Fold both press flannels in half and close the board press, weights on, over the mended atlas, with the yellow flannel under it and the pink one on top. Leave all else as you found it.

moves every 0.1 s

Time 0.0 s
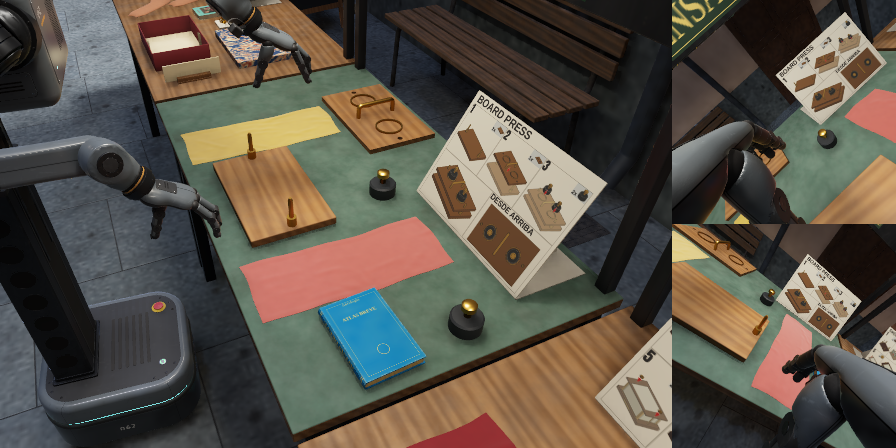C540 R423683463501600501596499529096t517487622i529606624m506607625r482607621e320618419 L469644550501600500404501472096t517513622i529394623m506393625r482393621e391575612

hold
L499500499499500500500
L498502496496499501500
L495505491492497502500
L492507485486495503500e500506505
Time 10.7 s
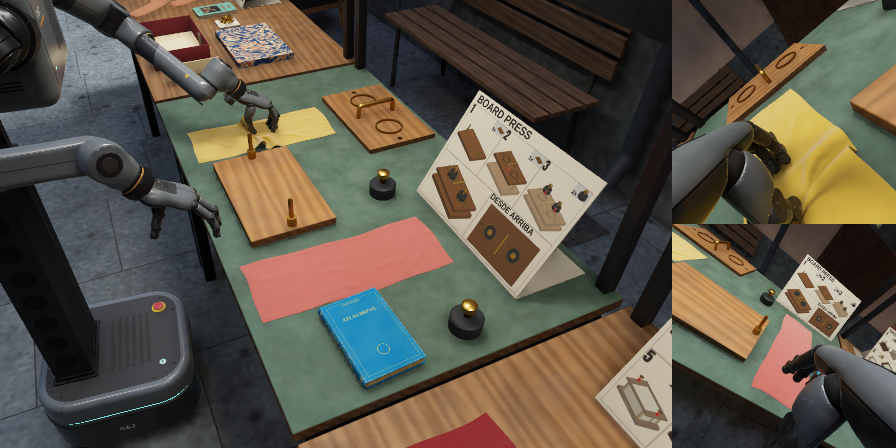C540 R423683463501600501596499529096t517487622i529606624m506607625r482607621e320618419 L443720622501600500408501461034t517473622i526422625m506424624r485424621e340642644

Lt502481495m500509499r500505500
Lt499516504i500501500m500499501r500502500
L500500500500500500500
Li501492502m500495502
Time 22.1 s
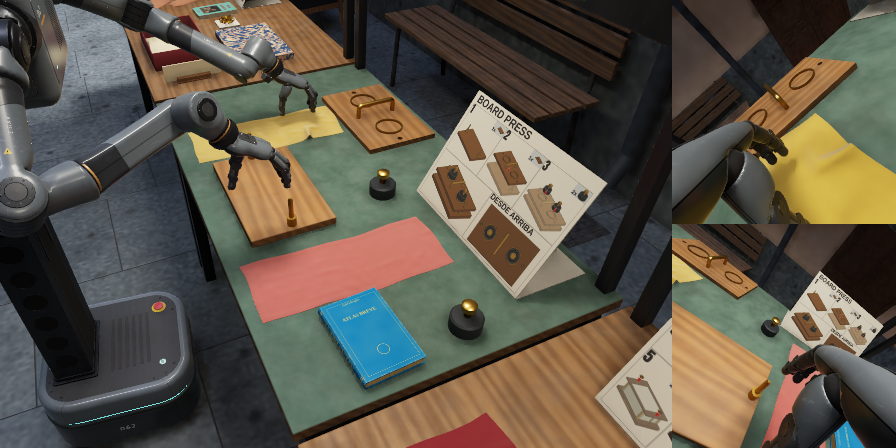C540 R457679501500600501595500532096t517491623i529603624m506604625r482604621e372638427 L469710636501600501405501469076t517499624i528407625m506406625r483406621e359636639

R510500540500495500500t500504501i500499500m500499500r500496500 L489494504499504500500t500496500i500502500r500502500
R508501540501495500500t500509501i500499500m500498500r500495500 L489496504500504500500t500488500i500506500m500503500r500504500
R507500541501495499500t500502500m500497500r500498500 L488497503500504500500t499499500i500502500m500504500
R506500540500494499500t500503499i500495500m500495500r500495500 L488497503500504500500t500495500i500503500m500503500r500504500
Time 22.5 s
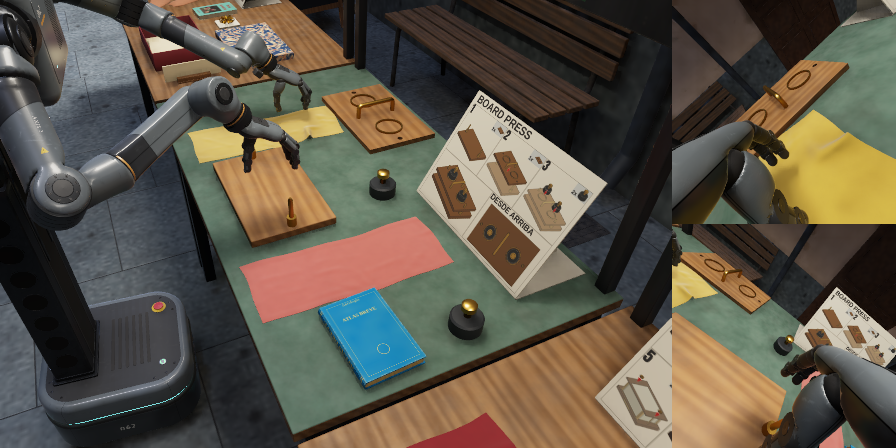C540 R461679518500600501592500539085t517499624i528600625m506601624r483599621e384643438 L464708637501600500403501475064t517491624i527411625m506409625r484410621e354634644

R505500541500494500500t500501499m500495500r500495500 L487497504500504500500t500487499i499508500m500506500
R504500542500495500500m500495500 L487498504500504500500t500500499i500503500m500504500r500503500
R502500542501495500500t500503500i500497500m500495500r500495500 L488498503500504500500t500496500i500503500m500504500
R500500542501495500500t500505500i500496500m500495500r500495500 L488499503499503501500t500507500m500502500r500503500
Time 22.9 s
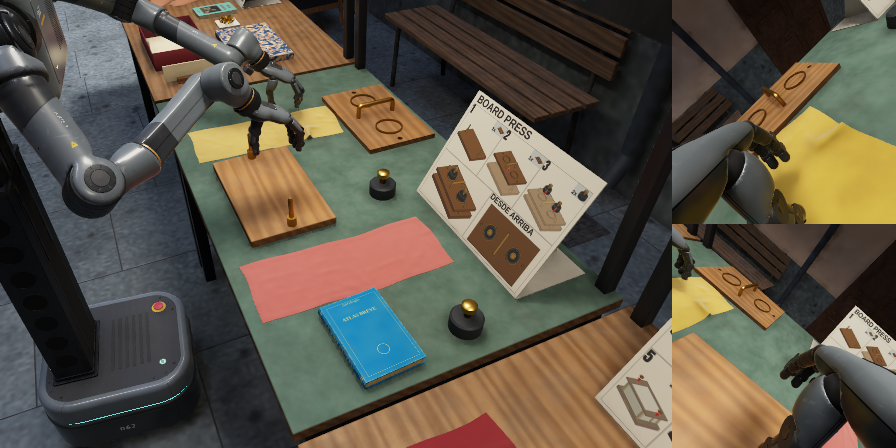C540 R463679536500600501589500546078t517500624i528595625m506595624r483594621e393647450 L459707639501600501402502481056t517487624i527416625m506414625r484413621e349632648

R499500542500495500500m500495500r500495500 L488500503499503501500e492492508
R499500542500494500500t500505500i500496500m500495500r500495500 L489500502500503500500t500502500i500501500m500503500r500503500
R498500542501494499500t499504500i500496500m500495500r500496500 L489499502500503500500t500496500m500501500
R497501542501494499500t499505500i500496500m500495500r500495500e514500528 L488500502500503500500t500489499i500503499m500502499r500503500
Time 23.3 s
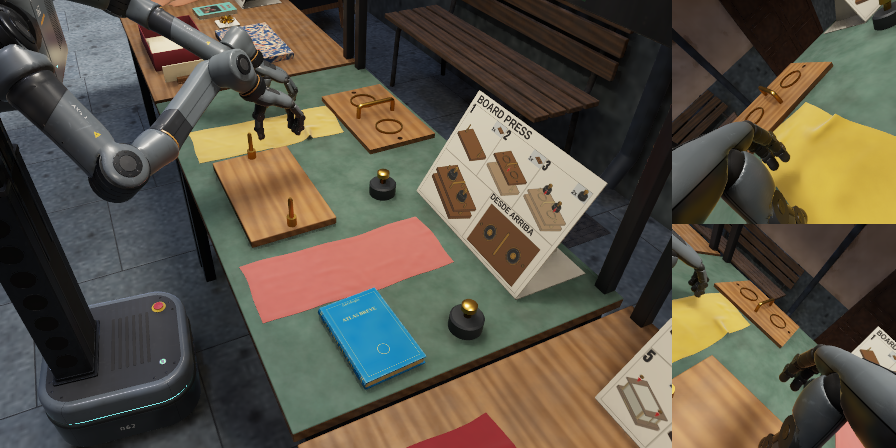C540 R462679555500600501584500554067t517506624i528590625m506589624r484587621e400648463 L454707640501600500401501485057t517489624i527417625m506416625r484416621e345630651

R497501541500495500500t500504500i500496500m500495500r500496500e514498528 L488500502500503500500t500500499i500500499m500501500
R496501541500495500500t500504500i500496500m500495500r500495500 L488500501500503500500t500494500i500505500m500504500r500503500
R495501541501494500500t500504500i500496500m500495500 L489499501500503500500t500503500i500502500m500502500
R495502541501494500500t500504500i500496500m500495500r500495500 L488500502500503500500t500496500m500501500r500503500
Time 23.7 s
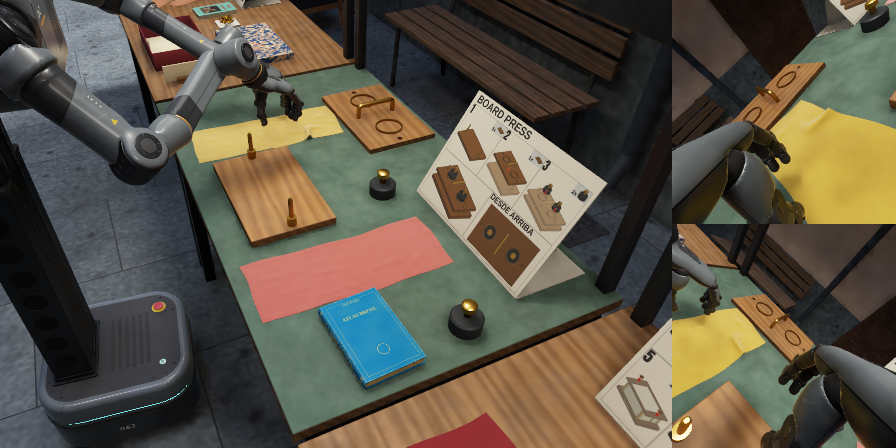C540 R460680573499600501580500560057t517511624i527585625m506583624r484582621e405647476 L449707641501600500401501490047t517483623i527420625m506419625r484419621e340628653

R495503540501495499500t500504500i500496500m500496500 L488500501500503500500t500490499i500505500m500502500
R494504541501495499500t500504500i500496500m500497500r500497500 L489500500500503501500t500499500i500501500m500501500r500502500
R491505541500495500500i500496500m500498500 L490500499500503501500t500497500i500504500m500503500
R490507539500495500500t500503500i500498500 L491501499500503500500t500506501i500499500
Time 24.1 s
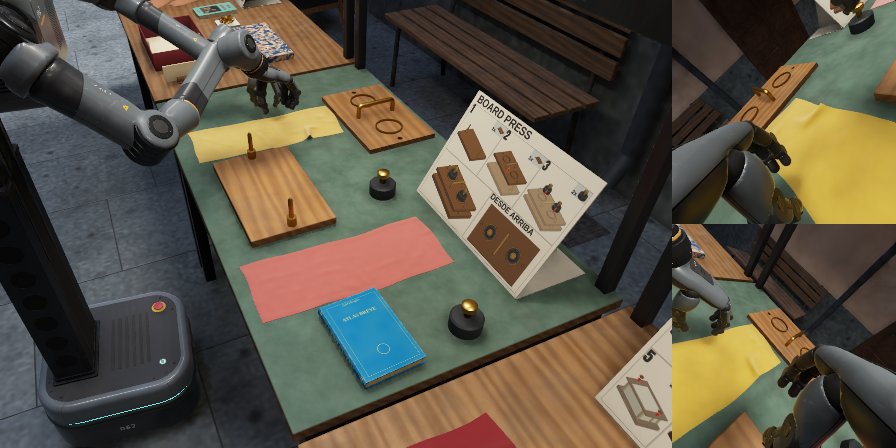C540 R458682590499600501575500567048t517515624i527580625m506579625r485579621e407645491 L444707641501600501400501494042t517480623i526423625m506421624r485421621e337626655

R490515535501496500500t501510499i500494499m500496499 L492504496499503500500
R490523531501497500500t500502500i500498500m500499500 L494506494499503500500
R491530525501498499500t500498500 L496509493500502500500t500502500
R492535518501498499500 L498511493
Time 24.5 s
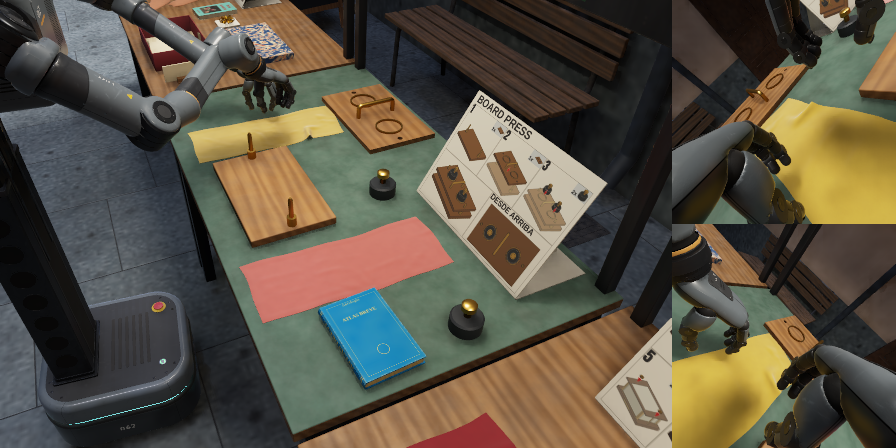C540 R454689603499600501571500570040t517520623i526577625m506577624r485578621e405645502 L442709639501600500400501498045t517484624i526422625m506422624r485421621e335627655

R495540510m500501500e492504511 L499513495
R498542503 L500513498
R500539499 L500512499
R500535499 L500510500
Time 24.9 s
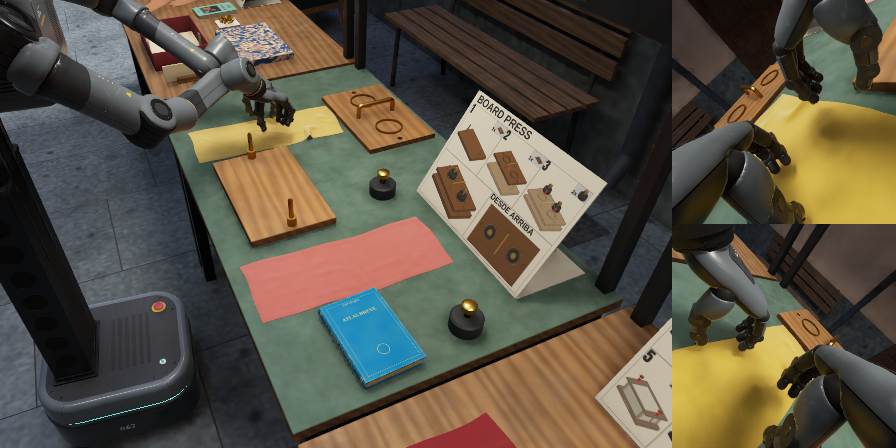C540 R452706607500600501570499571045t517516623i526578625m506578624r485578621e401647507 L441714638501600500400501498046t517484624i526422625m506422624r485421621e336631653

R500529500500500500500 L500508500
R500522500 L499507500
R500514499 L499505499
R499508499 L500503500
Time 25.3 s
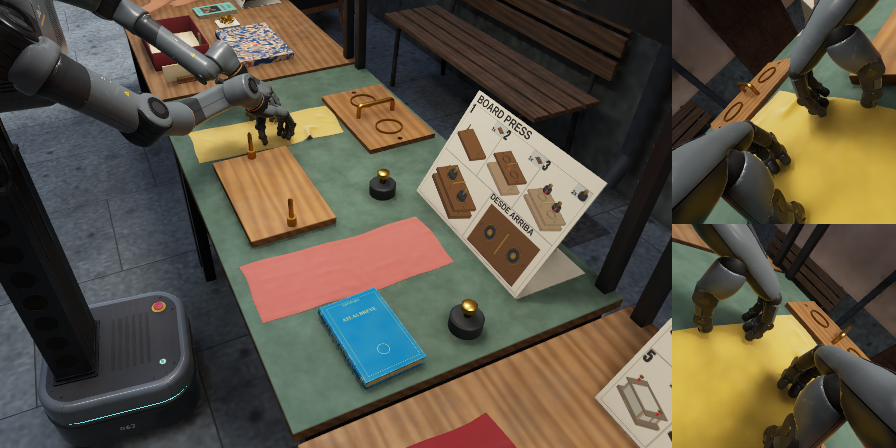C540 R452718607499600501570500571045t517516623i526578625m506578624r485578621e398648510 L441718637501600500400501498046t517484624i526422625m506422624r485421621e336632652

R500504500
R500501500
hold
hold
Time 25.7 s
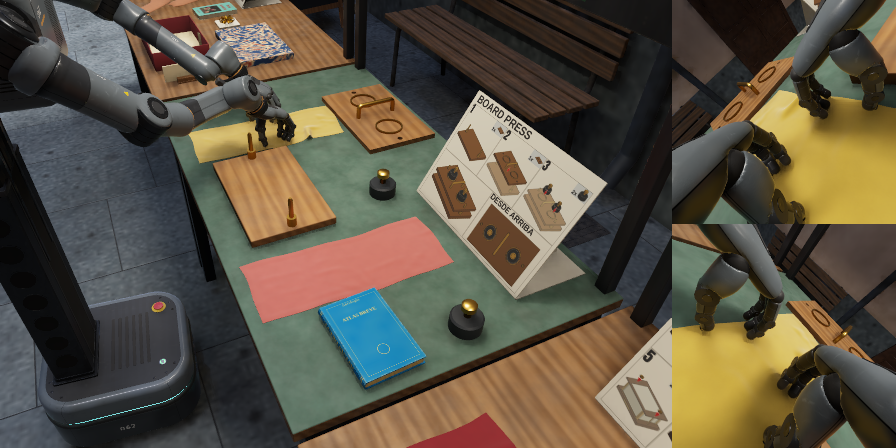C540 R452719607500600501570499571045t517516623i526578625m506578624r485578621e398648511 L441718638501600500400501498046t517484624i526422625m506422624r485421621e336633652

hold
R499503501501500499500 L499503499500500499500
R499505502502500498500 L499506498
R499505502 L499507498
R499505501 L500505499
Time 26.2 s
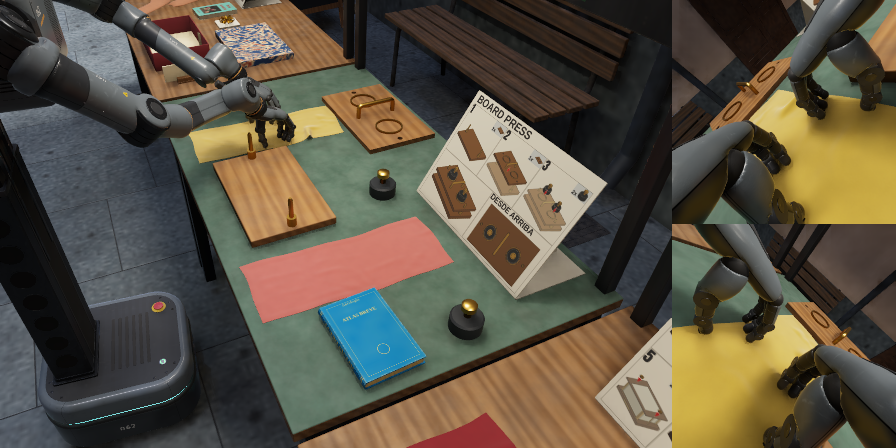C540 R452720607502600503570497571046t516515623i526578625m506578624r485578621e397648511 L441720637502600500400502498046t516485624i526422625m506422624r485421621e336634651

R499505500 L500506500
hold
hold
Rt502500501 Lt502499500
Lm500499500
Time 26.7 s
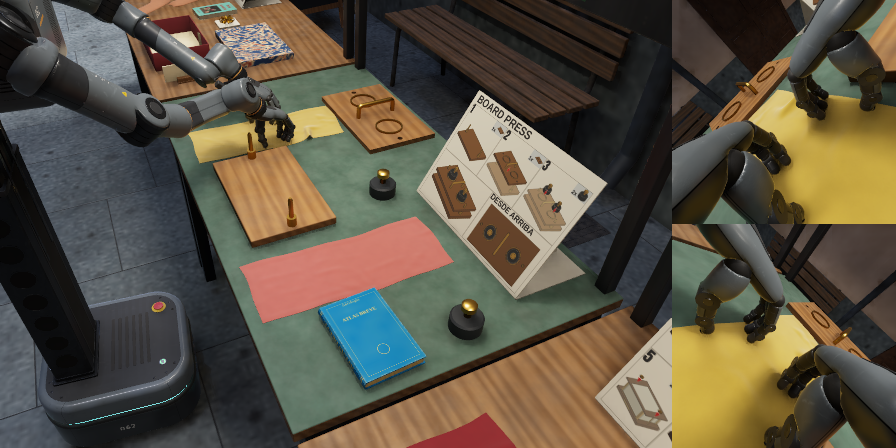C540 R452720607501600502570497571045t515516624i526578625m506578624r485578621e397648511 L441720637502600500400502498046t516485623i526422625m506422624r485421621e336634651

R500506500t503500501 L500505500
R500506500 Lt502499500
R500505500t502501500i500499500r500497500 Lr500503500
Rt502506499i500496499m500499500r501494500 Lt501492500i500504500m500502500r501506500
Rt502511498i499494499m500497499 Lt502485498i499508499m500504499
Rt502515498i499493499m500496499r500496500 Lt502479497i499511499m500505499
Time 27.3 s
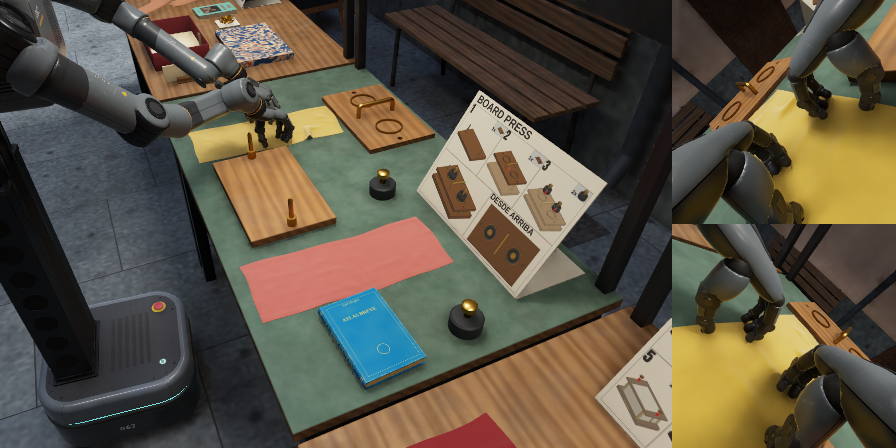C540 R451720607501600502570498571040t515518623i526573624m506576624r485573621e397648511 L441720637501600500400501498040t516482623i526427624m506425624r485427621e336634651

Rt502517497i499493499m500495499r500497500 Lt503475495i499512498m500506499r500503500
Rt503519497i499492499m500495500r500497500 L502505501i499509498m500506499r500504500
R502505501t503517497i499493499m500495500r500497500 L501505501t501492499i500506499m500506500r501506500
Rt502512498m500496500r500496500 L499505501500500500500t499516504i501494502m500499502r500499500
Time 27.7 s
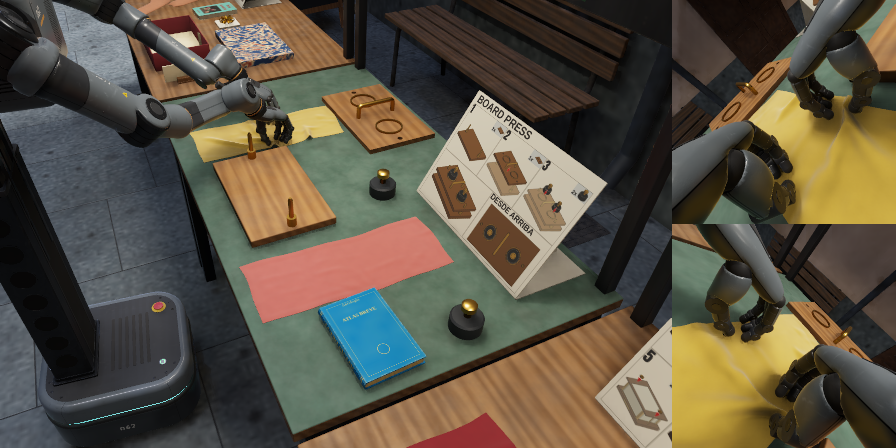C540 R452720607501600503570497571019t517532621i525564623m506570624r485569621e397648511 L442720637502600500400502498012t518461620i525435623m506431623r486432621e336634651

Rt501507499m500496500r500495500 L498505501t498516504i501494502m500499502r500499500
Rt500501500r500495500 L498506501i501493502m500498502
R500504500t499496502i500501501r500496500 Lt499510502i501493502
R500505500t499495501 Lt499510502m500498501
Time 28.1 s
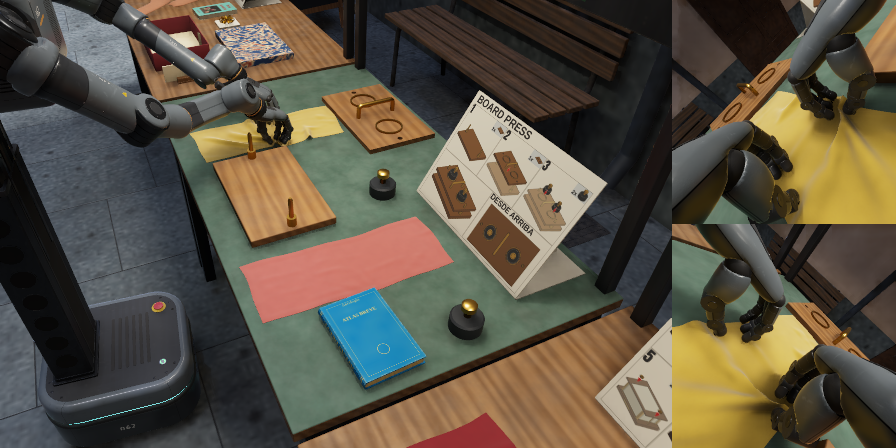C540 R452720608502600503570496571013t518536621i525563623m506569624r486564621e397648511 L442720637503600500400503498023t517471622i525432624m506431624r485430621e336635651

R500506500t499494502i500502501m500498501r500498500 Lt499511502i501493501
Rr500498500 L498506501t499512502i501492501m500497501
Rt499494502 Lt499511502i501494501m500499501r500502500
Rt499493502i500503501r500501500 Lt499511502
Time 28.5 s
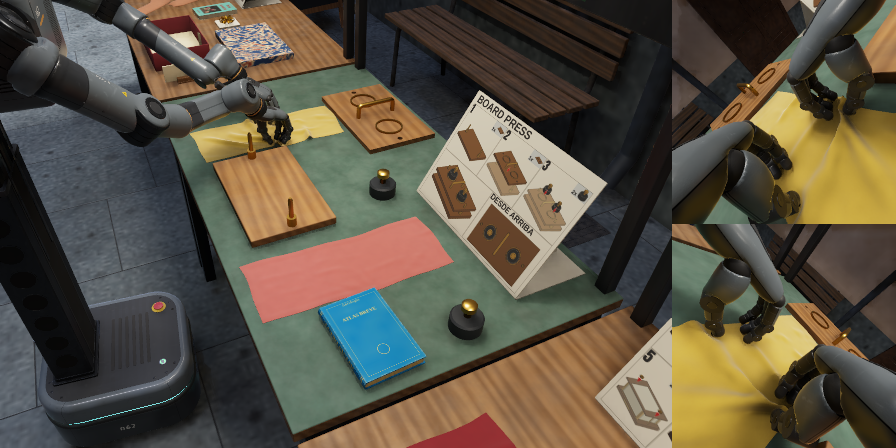C540 R452720608502600503570496571014t518535622i525564624m506567624r486562621e397648512 L442720637503600500400503498026t517472623i526429625m506431625r485431621e336634651

Rr500503500 L498507501t499505501i500502500m500502500r500503500
Rt499492502r500505500 L498507501t500498500i500504499m500502499r500505500
R499506499i500503501 Lt501488497i499509498m500504498
Rt499490502 L498506501t502480494i499514497m500506498r500504500
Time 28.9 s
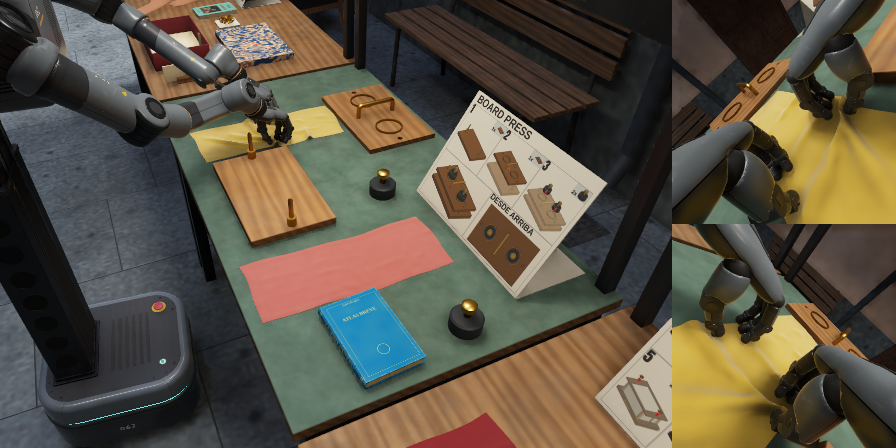C540 R452720608502600503570496571016t518534622i525564624m506567624r486567621e397648512 L441720637502600500400502498019t517469622i525434624m506434623r486435621e336634651

R499506499t499494502i500501501m500497500r500499500 Lt502477492i499514496m500506498
Rt500499501i500499500m500499500r500495500 Lt502480492i499514495m500507498r500502500
R499506498t500506499i500496499m500498499 L498505501t501491497i499510497m500505499r500503500
Rt501512497i499493498m500496499r500496500 L497505501t500501501i500506499m500502500r500503500
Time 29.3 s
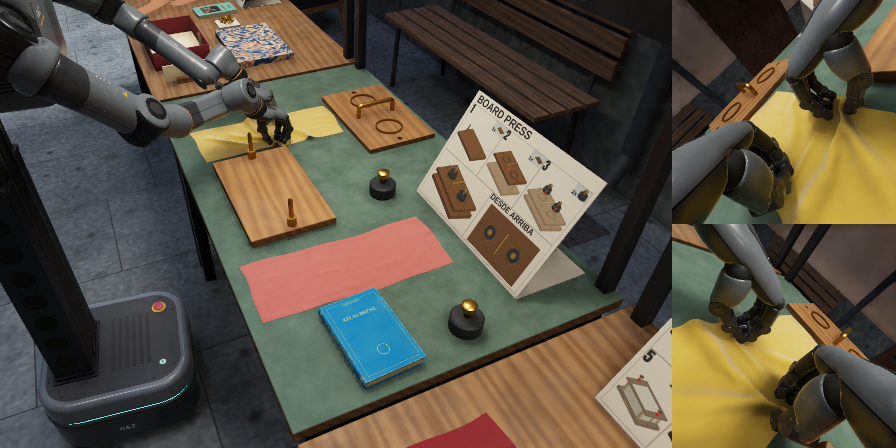C540 R452720608502600503570497571013t517535622i525562624m506566624r486562621e397648512 L442720637503600500400503498000t519450616i525440623m506441622r486438621e336635651

R500505498t501509498i500495499r500498500 Lt498521508i500495503m500494503r500497500
R501505499500500500500t501505499m500498500r500498500 L498506502i500494503
R501501502m500499500r500498500 L501502501500500500500i501493502m500495502
Rt500501500m500499500r500497500 L501502501t499509502
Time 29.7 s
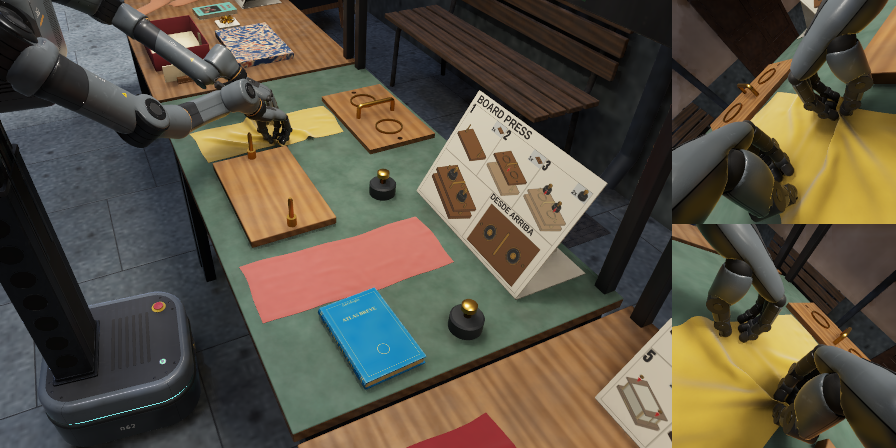C540 R452720608502600503570497571003t518541621i525558623m506563623r486560621e397649511 L442720637504600500400504498011t517465623i525438624m506436624r486435621e336635651

Lt499509501i501493501
Ri500499500m500499500 Lt499508501
R500501500r500499500 Lt499508501
Rt500502499m500499500 Lt499508501
Rt501511496i500494498m500496499r500499500 Li500499500
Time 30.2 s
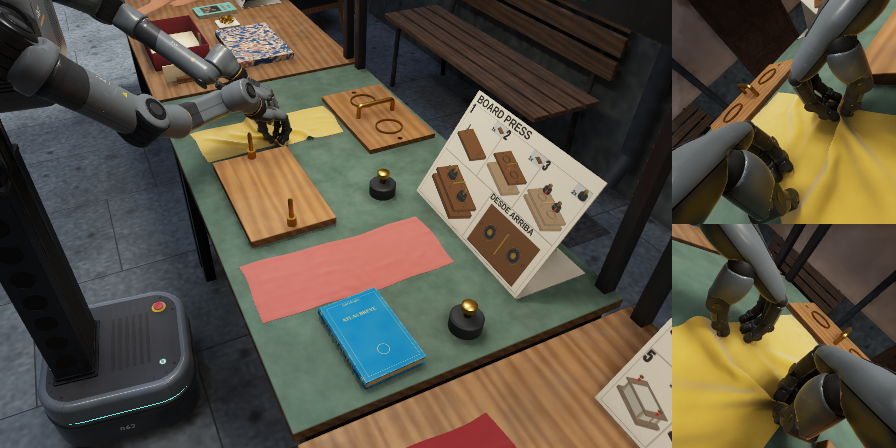C540 R452720608502600503570497571002t518541621i524557623m506561623r486558621e397649511 L442720637504600500400504498019t517469623i525433625m506435624r486435621e336635651

Rt503520491i499489496m500493498
Rt503523488i499486494m500493497 Lt499507501
Rt503523488i499485494m500493498r500499500 Lt499507502i500501500
Rt504523488i499484494
Rt504523488m500494498r500498500 Li500502500
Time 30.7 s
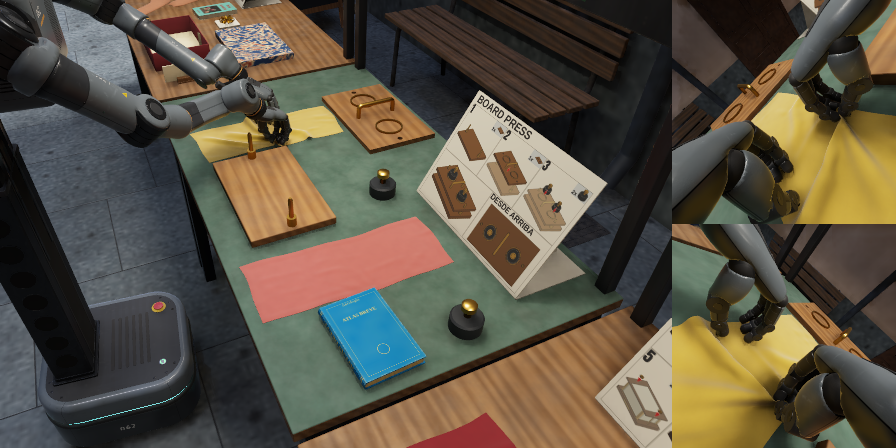C540 R452720608502600503570497571000t517544620i524557623m506557623r487557621e397649511 L442719637504600500400504498020t517471624i525434625m506435624r486435621e336635651

Rt504524487i499483493m500493497r500498500
Rt504525487r500498500
Ri499482492 Li500501500
Rr500499500
hold
R501501500m500493497
R501500500 L498503501t499508501i500498500m500498500r500499500
R501499500 L498501501
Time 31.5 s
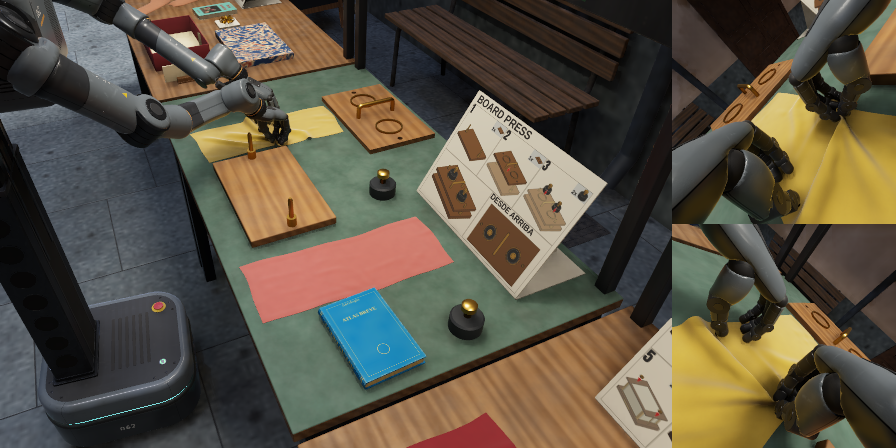C540 R452720608502600503570497571000t517545620i524557624m506557623r487554621e397649511 L442719637504600500400504498020t517471624i525435625m506435624r486435621e336635651

R500497501 L498499500t499509501r500498500
R500495500 L499496500t499511500i500496500m500496500r500496500
R500493500 L499494500t500504500i500499500m500499500r500498500
R500492499 L500494500t501502499i501494500m500494500r499494500
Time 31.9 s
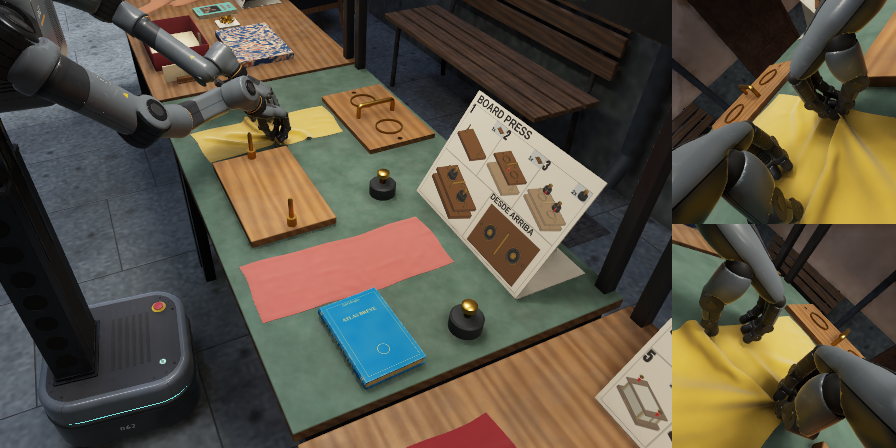C540 R452718608502600503570497571000t517545620i524557624m506557623r487554621e397649510 L442718637503600500400503498033t516481624i525432625m506432624r485431621e335634652

R500491500 L500496500t501496499i500498500m500498500r500498500
R500492500 L499497500t501502499i501493500m500493500r499493500
R500492500 L499497499500499501500t500499500i500498500m500498500r500498500
R500491500 L498498499t500505500i501493500m500493500r499493500
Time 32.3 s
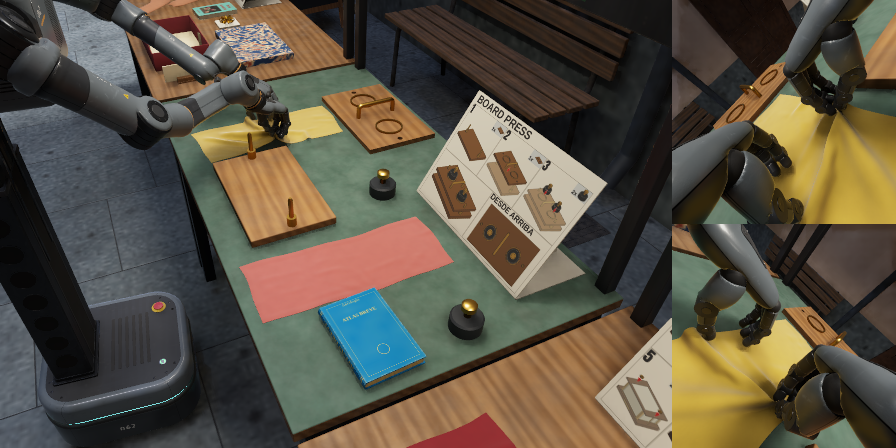C540 R452715608502600503570497571000t517545620i524557624m506557623r487554621e398648509 L441717637503600500400503498038t517481623i526426625m506426625r485426621e335633652

R499491500 L498498498500499500500t500501500i500498500m500498500r500499500
R500492500 L497499498500499500500t500507500i501494500m500493500r499494500
R500492500 L497499498t500501500i500499500m500499500r500499500
R501493500 L498499499500499501500t500506500i501494500m500494500r499494500
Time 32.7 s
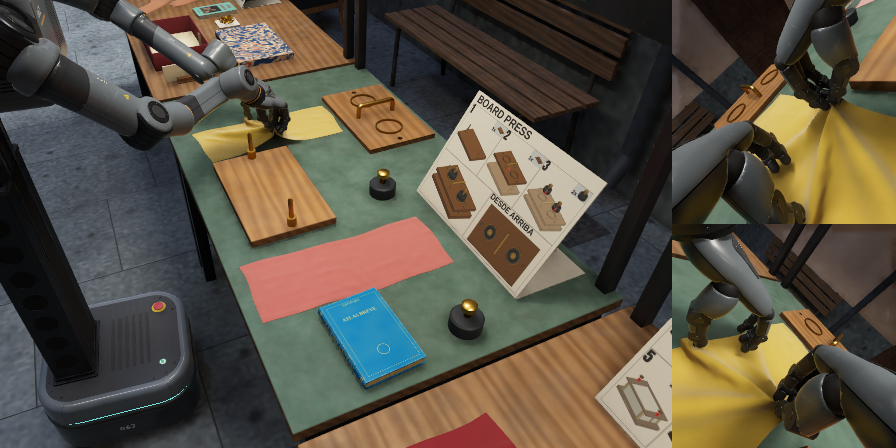C540 R452710608502600503570497571000t517545620i524557624m506557623r487554621e399648508 L440716636502600500400502496047t517485624i526422625m506421625r485421621e334633653

R500495500 L498500499t500501500i500499500m500499500r500499500
R500496500 L499500499500499500500t500507500i501494500m500494500r499493500
Lt500511500i501490500m500490500r499490500
Lt500512500i501489500m500489500r499489499
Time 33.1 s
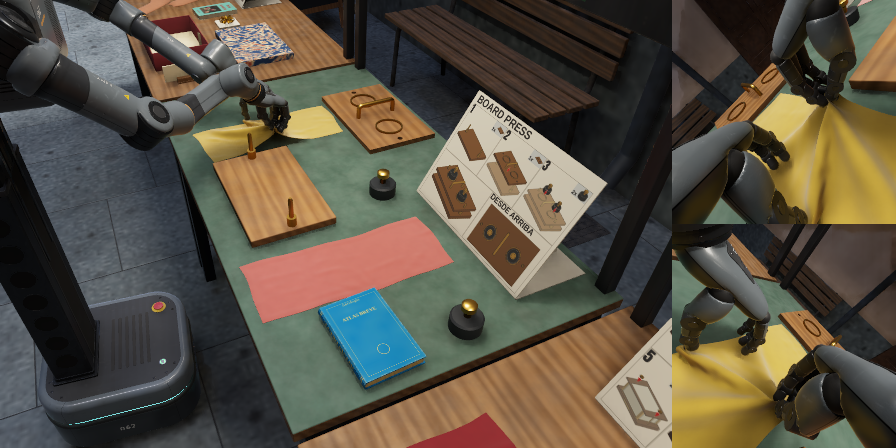C540 R452709608502600503570497571000t517545620i524557624m506557623r487554621e399648507 L440716636502600500400502495065t517493624i527413625m506413625r484412622e333633652

Lt500508500
hold
Lr500499500
hold
L500499499
L500498499t500501500i500498500m500499500r500499500
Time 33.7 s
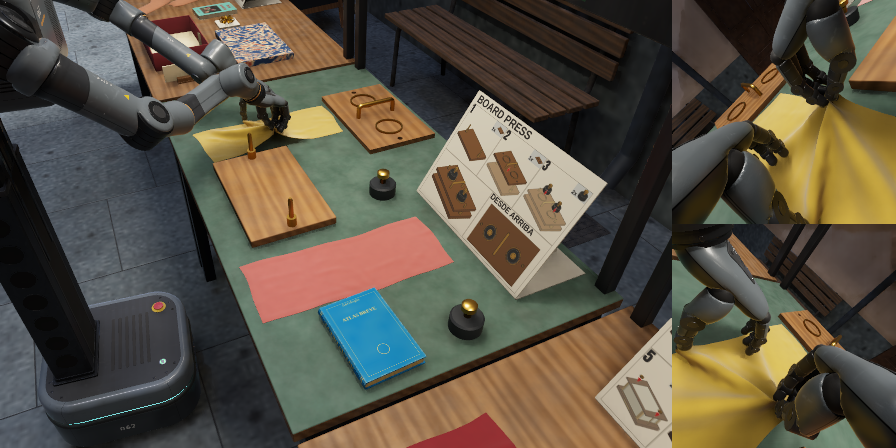C540 R452709608502600503570497571000t517545620i524557624m506557623r487554621e399648507 L440716636502600500400502495075t517499624i528408625m506408625r483408621e333633652

L500497500
L500495501m500499500
L499494500t500505500i501495500m500494500r499494500
R499500500500499500500 L499494499t500503500i500497500m500498500r500498500
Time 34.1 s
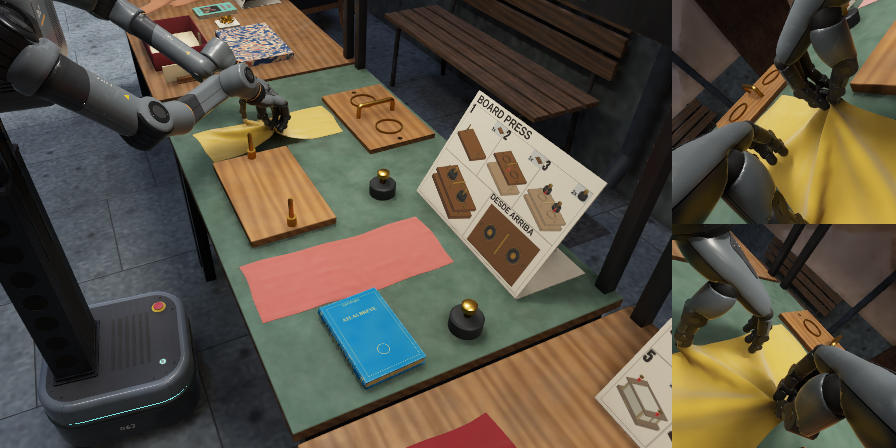C540 R452709608502600503570497571000t517545620i524557624m506557623r487554621e399648508 L440714636502600500400502495079t516501624i528405625m506406625r483406621e333632653

R499501500500498500500 L499496497t500506500i500495500m500494500r499494500
R500502500500496500500 L500498495t500505500i500495500m500498500
R501504499500496500500 L499501493t501506499i501495499m500493500r499493500
R500505499500496500500 L499503493500501501500t501506498i501494498m500492500r499494500
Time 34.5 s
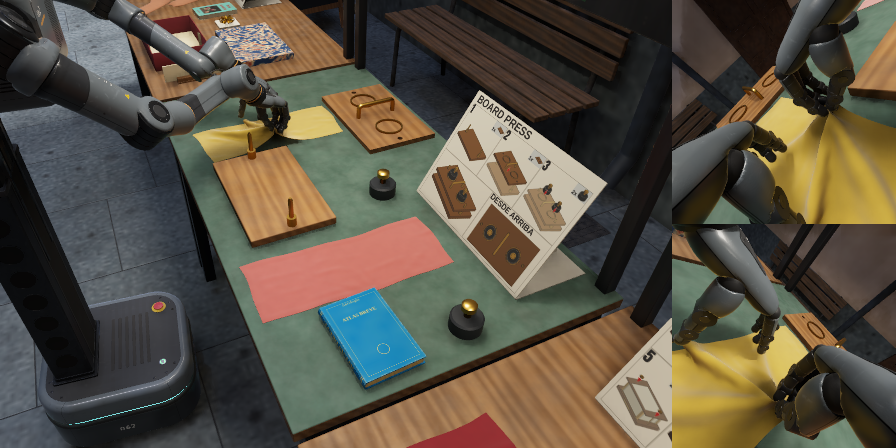C540 R452710608501600503567497574000t517545620i524557624m506557623r487554621e400648507 L440713634502600500400502495093t516508623i529398625m506400625r483399621e333632653

R500505500500497500500 L499505495r499494500
R500506501500498500500 L499508498
R500506500 L499510499i500499500
R500504500 L500510500m500499500
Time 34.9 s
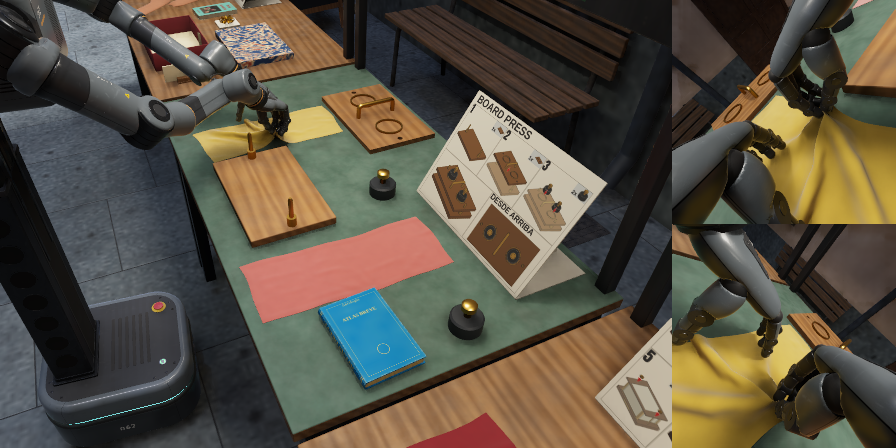C540 R452713608501600503564497576000t517546620i524557624m506557623r487554621e400648508 L439716633501600500400501496096t517513622i529394623m506394625r482393621e333634652

R500503500 L500508500
R500502500 L500507500
R500502499 L500505500
hold
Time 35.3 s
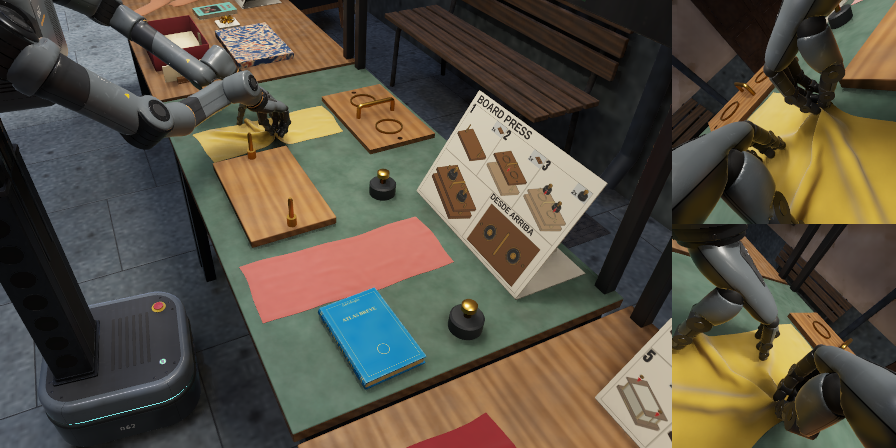C540 R452714608501600503564497577000t517546620i524557624m506557623r487554621e399648508 L439719633501600500400501496096t517513622i529394623m506393625r482393621e334636651

L500501500
R500500500
hold
hold
hold
hold
hold
hold
hold
hold
Lm500500499
hold
hold
hold
Lm500500501
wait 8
Lm500500499
hold
hold
hold
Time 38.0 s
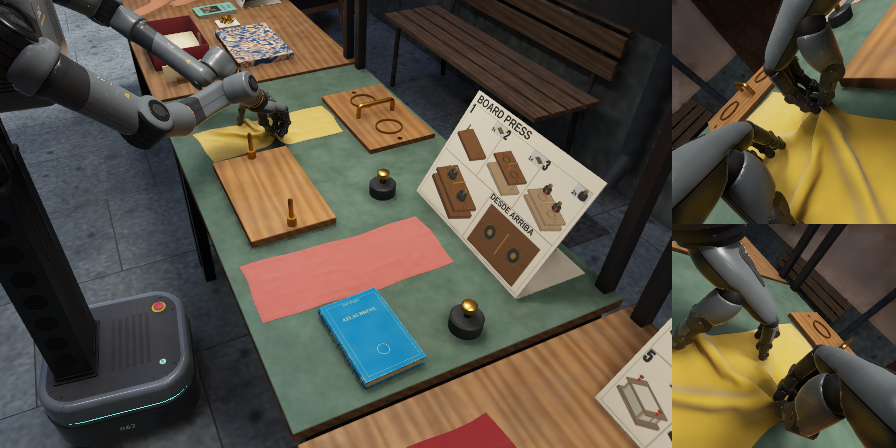C540 R452714608501600503564497576000t517546620i524557624m506557623r487554621e399648508 L439720633501600500400501496096t517513622i529394623m506393625r482393621e334636651

Lm500500501
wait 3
L500502500500500499500
L501504500500500498500
L501504500
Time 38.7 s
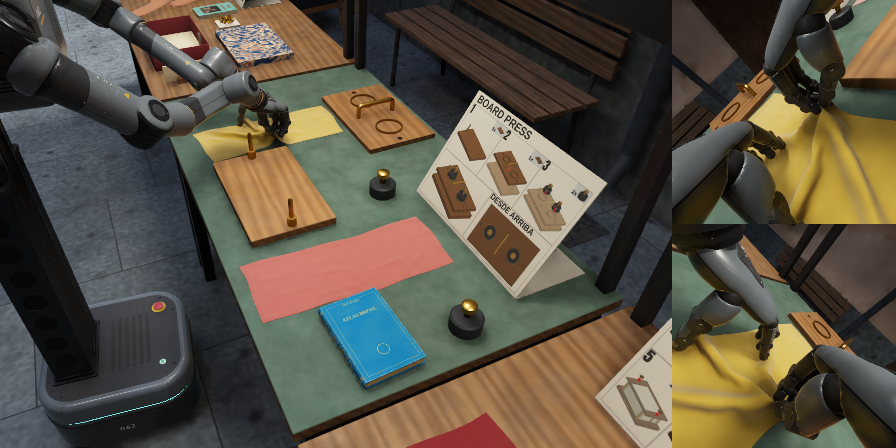C540 R452714608501600503564497576000t517546620i524557624m506557623r487554621e399648508 L440720633503600500400503496096t517513622i529394623m506394625r482393621e333637650

L500504500m500498499
L500504500500500500500
hold
L500504500m500498500
